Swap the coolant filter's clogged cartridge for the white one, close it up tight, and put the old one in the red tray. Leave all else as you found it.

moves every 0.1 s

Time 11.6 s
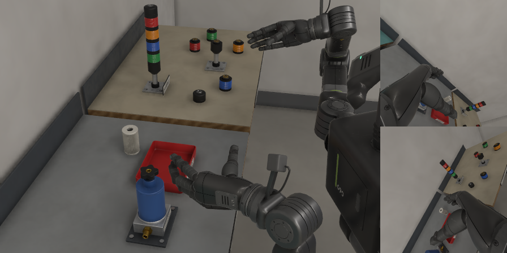C534 R548629542410524464471527592096t515488623i521606624m504606625r487607622l472604602e619669585 L506634417483505598598492517096t515512623i521394624m504394625r487393622l472396602e550707360

R500499499 L500500499
R501496499 L501496499
R502490499e502491501 L502489499e505488494
R502481499500500501500e504482502 L502480499500500501500e510479491
R502474498e505474502 L502473498e512472491
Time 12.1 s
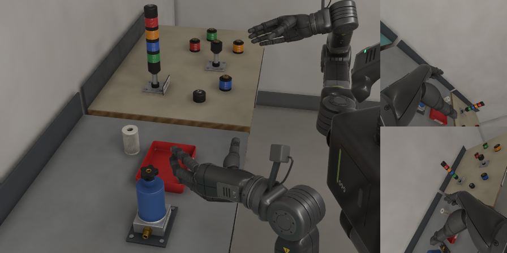C534 R549626543410523464470527592096t515488623i521606624m504606625r487607622l472604602e619665585 L506630418483506598598492517096t515512623i521394624m504394625r487393622l472396602e551702358

R501472498e505470501 L501472498e509471494
R500473498e504471501 L500474498e508472495
R499476498e503474502 L499478499e508475497
R499477498e503475502 L498479499e508477497
R498478499e503475501 L498479498e508476497
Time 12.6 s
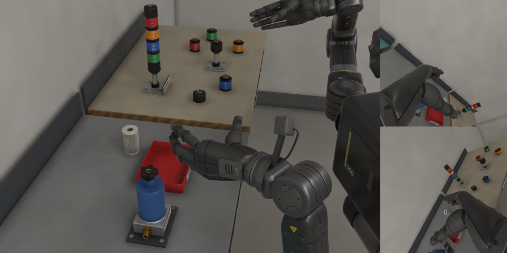C534 R549612543410523464470527592096t515488623i521606624m504606625r487607622l472604602e622651585 L507616418483505598598493517096t515512623i521394624m504394625r487393622l472396602e556689356

R498478499e504475501 L498479498e508477497
R498479498500500499500e504475501 L498481498e508478497
R498483498e505479501 L498485498500500499500e509481496
R498490498e505487500 L498492498e509488496
R498497498 L498498498e505496497
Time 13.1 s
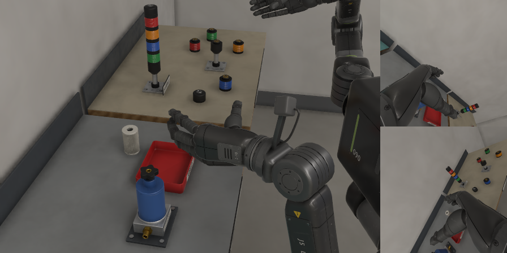C534 R549604542410524464471527592096t515488623i521606624m504606625r487607622l472604602e624640586 L506609417483506598598492517096t515512623i521394624m504394625r487393622l472396602e560678354

Le501500498
hold
hold
L500499499
hold
R498499497499499500500
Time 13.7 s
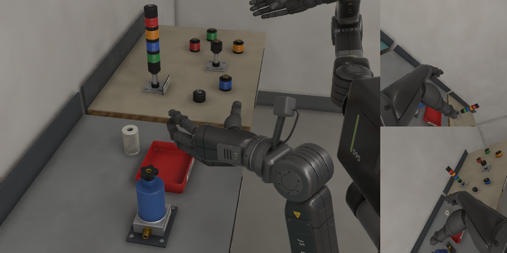C534 R548604542410524464471527592096t515488623i521606624m504606625r487607622l472604602e624640586 L506609417483506598598492517096t515512623i521394624m504394625r487393622l472396602e560678354

R495501494497497499500
R490503489494494498500
R486504485490491496500e491500502
R483506479486488495500
R480507474482486493500
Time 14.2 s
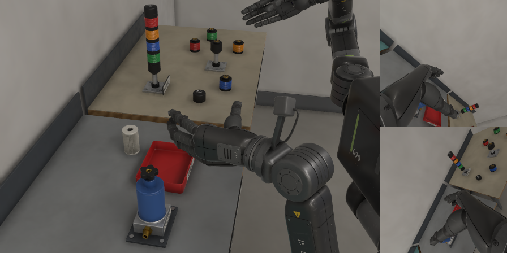C534 R543607535417521448460543581096t515488623i521606624m504606625r487607622l472604602e620641587 L506609418483506598598492517096t515512623i521394624m504394625r487393622l472396602e560678354

R478508468478484491500
R477507463474482488500
R477507458470481486500
R478505454467481483500
R479503451464481478500e460503499
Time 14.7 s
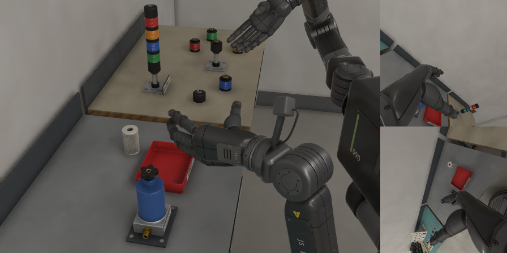C534 R532610514442503419457584533096t515488623i521606624m504606625r487607622l472604602e605642588 L506609418483506598598492517096t515512623i521394624m504394625r487393622l472396602e560678354

R480500449462481474500e454504497
R479497447460482469500
R476495446458484463500e452505490
R472495446458486457500e450504487 Le500500500
R467495447459488451500e449503484
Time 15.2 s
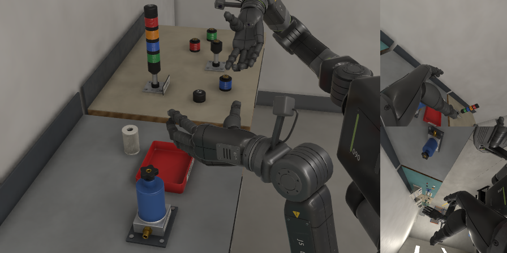C534 R521608488457471415516591461096t515488623i521606624m504606625r487607622l472604602e581644584 L506610418483506598598492517096t515512623i521394624m504394625r487393622l472396602e560678354

R461499447462490446500e449503479
R453506445465493440500e448503475
R447517443469497436500e450504471
R441531440474500433500e449504464
R439545438478503430500e452501460
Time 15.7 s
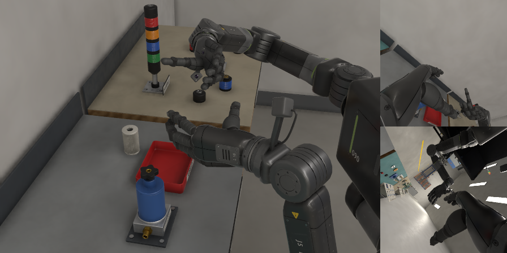C534 R493616461434486426574501433096t515488623i521606624m504606625r487607622l472604602e555646571 L505609417483506598598492517096t515512623i521394624m504394625r487393622l472396602e560679354

R440563435483507428500e456502458
R445568441486512431500e461504457
R452550456485517438500
R460523475484521448500
R468508489483523455500
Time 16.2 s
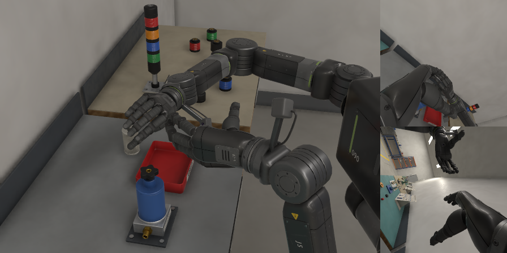C534 R468642440433542439513426434096t515488623i521606624m504606625r487607622l472604602e537647552 L505610417483506598598492517096t515512623i521394624m504394625r487393622l472396602e560678354

R475508495484523457500e489506482
R482517496487521456500e490507483
R489525495490520456500
R495531495493519456500
R500531498497520460500
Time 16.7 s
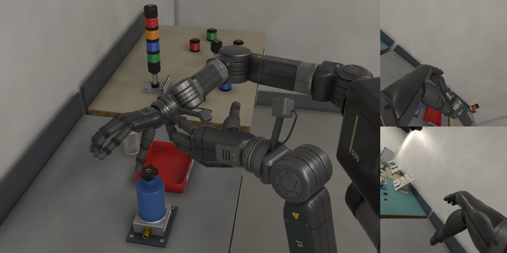C534 R461653438454572448443431456096t515488623i521606624m504606625r487607622l472604602e532648543 L505610417483506598598492517096t515512623i521394624m504394625r487393622l472396602e560678354

R502531503501522464500e492485482
R504528508504524468500e493478482
R504523514506526472500e494473481
R507519518507527475500e496475484
R508515521508527479500e497474484
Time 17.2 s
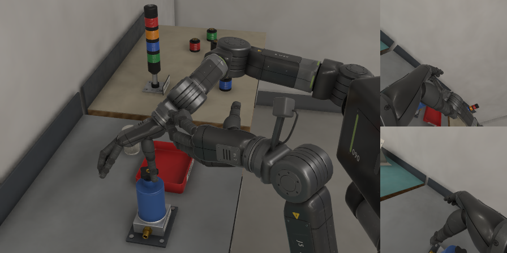C534 R464669444483593467402480493096t515488623i521606624m504606625r487607622l472604602e529639535 L505610417483506598598492517096t515512623i521394624m504394625r487393622l472396602e560678354

R510512523509526482500e499475485
R511506524509526485500e500474485
R512505526510525488500e500480486
R512500525509524490500e501480487
R512496524509522492500e502481489
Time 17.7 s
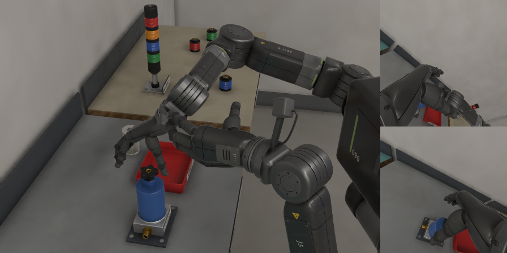C534 R470672456495599485406501534096t515488623i521606624m504606625r487607622l472604602e529628529 L505610417483506598598492517096t515512623i521394624m504394625r487393622l472396602e560678354

R512495522508520494500e502483489
R511494520508517496500e502485490
R510494517507514497500e502488492
R509493514506512498500e501492493
R508495511505510498500e501493493
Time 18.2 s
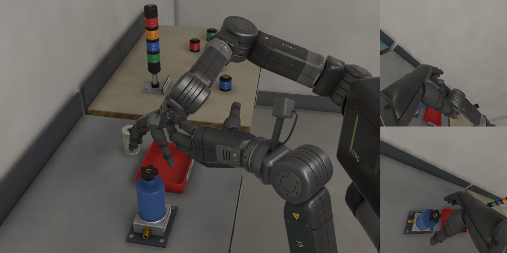C534 R475670465499600496418501557096t515488623i521606624m504606625r487607622l472604602e530621525 L505610417483506598598492517096t515512623i521394624m504394625r487393622l472396602e560678354

R505495508503507499500
R504497505502504499500
R502498503
hold
R501499501
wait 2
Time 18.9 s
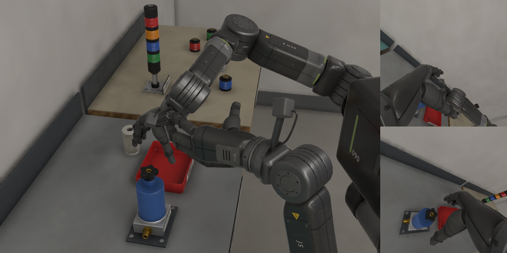C534 R476669468500600500422500562096t515488623i521606624m504606625r487607622l472604602e530619524 L505610417483506598598492517096t515512623i521394624m504394625r487393622l472396602e560678354

hold
hold
R502498501
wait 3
R497504500t500504501i500497501m500496500r500496500l500497502
R492511500500501500500t500509501i500491501m500490500r500491500l500493504
R490521500t500510501i500489501m500488500r500488500l500491504
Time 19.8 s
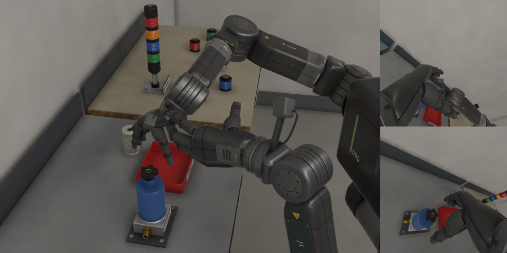C534 R475671468500600500422500563094t515492624i521601625m504602625r488602622l472601604e530621523 L506610417483506598598492517096t515512623i521394624m504394625r487393622l472396602e560678354

R491527500t500513500i500488500m500488500r500488500l501491504
R495528500t500512500i500489500m500488500r500488500l501492503
R499524500t500505500i500496500m500495500r500495500l500491502e496510497
R502518500t500506500i500496500m500495500r500495500l500491501
R502512500t500506500i500496500m500495500r500495500l500494500
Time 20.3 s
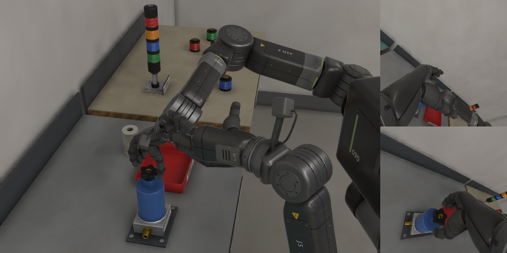C534 R472683467500600500422500563066t515506624i521588626m504587625r488588622l473586609e528626522 L505610417483506598598492517096t515512623i521394624m504394625r487393622l472396602e560678354

R501507501t500505500l500494500
Rt500504500i500496500m500495500r500495500l500494500
Rt500504500i500496500m500495500r500495500l500494500
Rt500504500i500495500m500495500r500495500l500494500
Rt500504500i500495500m500495500r500495500l500494500
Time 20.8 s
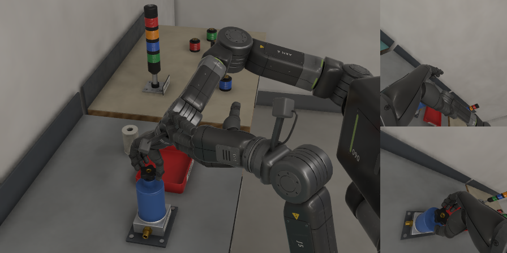C534 R472686468500600500422500563052t515513624i521581626m504580625r488580622l473577609e527627522 L505610417483506598598492517096t515512623i521394624m504394625r487393622l472396602e560678354

Rt500504500i500495500m500495500r500495500l500494500
Rt500504500i500495500m500495500r500495500l500495500
Rt500504500i500495500m500495500r500495500l500495500
Rt499500500i500494500m500495500r500495500l500495500
Rt500505499i500497499m500498499r500495500l500501500
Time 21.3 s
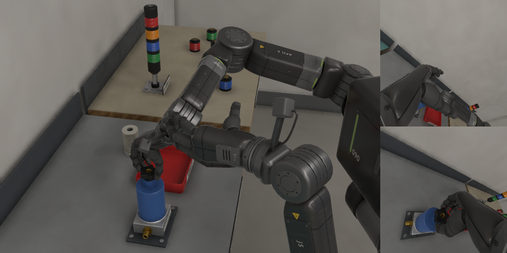C534 R472686468500600500422500563042t515517625i521575626m504574626r488572622l472569609e527627522 L505610417483506598598492517096t515512623i521394624m504394625r487393622l472396602e560678354

Rt501518496i500492498m500496498r500497500
Rt503530493i500487497m500494498
Rt503531491i499484496m500492497
R501498500500488500500t503531491i499482496m500490497r500499500
R501499500500467500500m500489497r500498500l500499500
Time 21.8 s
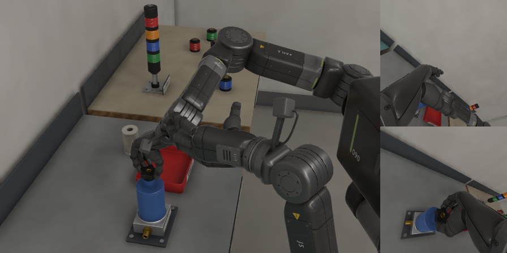C534 R472686467500600500422500562038t515521624i521574625m504573625r488569622l472570609e528627523 L506610417483506598598492517096t515512623i521394624m504394625r487393622l472396602e560678354

R501498500500449500500i500481496e512503544
R502499501499442500500
R502499500499443500500e516509544
R502499500499447500500
R502499500500449500500
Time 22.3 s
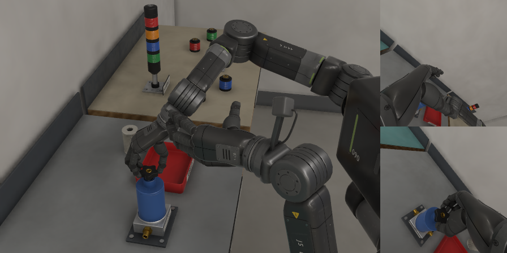C534 R472685468501600500404501472038t515521624i521574626m503573625r488567622l472569609e534631544 L505610417483506598598492517096t515512623i521394624m504394625r487393622l472396602e560678354

R503499500500453500500
R503499500500455500500
R503499499500457500500t501515497i500490498m501494499
R503499499500456500500t501500500i500499500m500499500e493527493
R503498499500456500500t500499500i500501500m500501500r500501500l500501500e489535484
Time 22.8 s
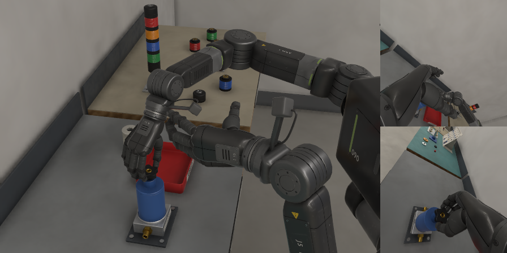C534 R472685468500600501451500413039t515520624i521575626m503574626r488567622l472569609e534641547 L505610417483506598598492517096t515512623i521394624m504394625r487393622l472396602e560678354

R503499500499470500500t500499500i500502500m500501500r500502500l500502500
R503499500499486500500t500499500i500502500m500502500r500503500l500503500
Rt500498500i500503500m500502500r500504500l500504500
Rt500491500i500507500m501508500r500511500l500511500
Rt500492500m501510499r500512500l500513500
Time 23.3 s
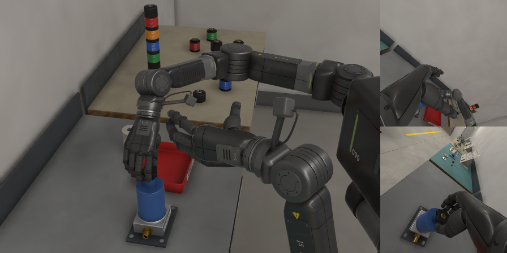C534 R473685468500600499476499403049t515515624i521580626m503578626r488573622l472576609e533647544 L506610417483506598598492517096t515512623i521394624m504394625r487393622l472396602e560678354

Rt500495500i500503500m501507499r500511500
R500499500m500501500
R496499496m500498500r500502500
R487499488501500500500
R482500482
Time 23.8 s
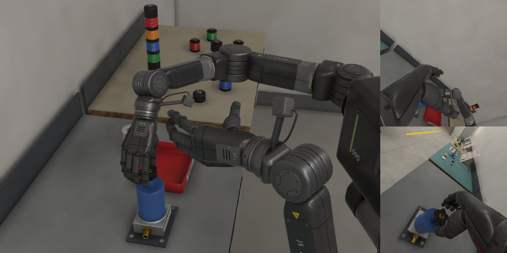C534 R471685466500600500476500403058t515510624i521583626m504583625r488583622l472585609e531647541 L506610417483506598598492517096t515512623i521394624m504394625r487393622l472396602e560678354

R484499482
R490499482t499506500
R498498480t501511500
R505498479t503513500
R513498481t508514501
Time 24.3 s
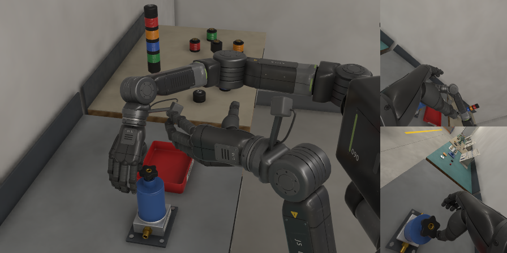C534 R465686459500600501476501403063t505505623i521583626m504583625r488583622l472585609e527647531 L505610418483506598598492517096t515512623i521394624m504394625r487393622l472396602e560678354

R520498485t512513501
R524498492t516510501
R524499502t516501502
R519500513t514493502
R512501518t509490501
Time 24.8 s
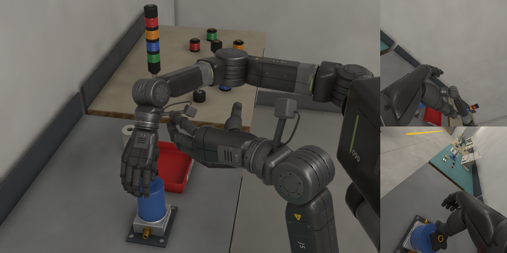C534 R474685455499600500477500403045t519523624i521583626m504583625r488583622l472585609e529647536 L506609416483506598598492517096t515512623i521394624m504394625r487393622l472396602e560678353

R503502521t505488501
R496501519t500489500
R491500516t497491500e502499504
R487499511t492492500e499497498
R483499505t490495500
